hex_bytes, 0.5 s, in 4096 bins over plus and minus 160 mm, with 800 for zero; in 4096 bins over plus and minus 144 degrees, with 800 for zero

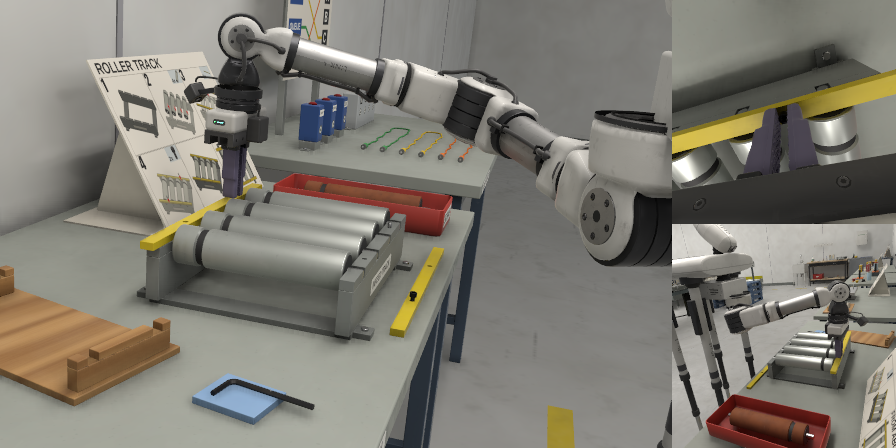R -132 276 1146, 0 100 1, 33 -1 94, 9. Base. Camera 377, 2 27 96, 100 -9 0

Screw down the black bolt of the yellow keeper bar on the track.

8097FB8018027FF9F8FFF800800800
